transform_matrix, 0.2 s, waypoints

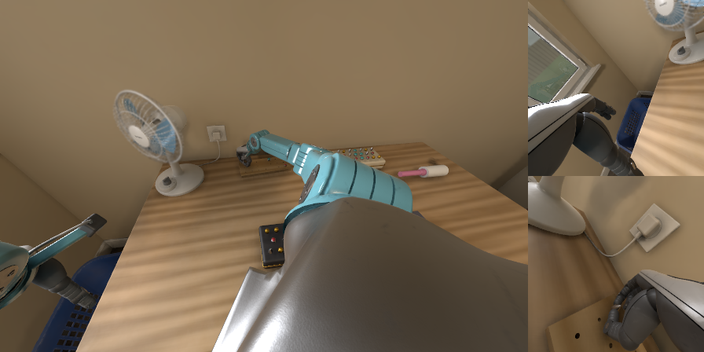R 484 -693 9, 6 -3 -100, 89 -46 6, 1, tips 18 34 105, 19 57 107, 7 44 72. L 471 -43 225, 0 0 -100, -100 0 0, 96, tips 15 12 123, 21 -106 124, 4 -106 125. Base. Head -68 42. Camera 123 -77 562, 28 -69 -67, -93 -38 0
right matrix: 0.458 0.887 0.056 0.484 0.889 -0.457 -0.031 -0.693 -0.002 0.064 -0.998 0.009; gripper: 0.001; thumb: 0.018 0.034 0.105; index: 0.019 0.057 0.107; middle: 0.007 0.044 0.072
left matrix: 0.001 -1.000 -0.003 0.471 -1.000 -0.001 0.000 -0.043 0.000 0.003 -1.000 0.225; gripper: 0.096; thumb: 0.015 0.012 0.123; index: 0.021 -0.106 0.124; middle: 0.004 -0.106 0.125
base: 0.000 0.000 0.000
head: -1.183 0.730

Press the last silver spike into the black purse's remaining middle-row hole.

right matrix: 0.444 0.894 0.056 0.482 0.896 -0.443 -0.030 -0.690 -0.003 0.063 -0.998 0.046; gripper: 0.000; thumb: 0.018 0.038 0.104; index: 0.020 0.051 0.105; middle: 0.007 0.044 0.067
left matrix: 0.001 -1.000 0.000 0.471 -1.000 -0.001 0.001 -0.042 -0.001 0.000 -1.000 0.226
head: -1.180 0.731
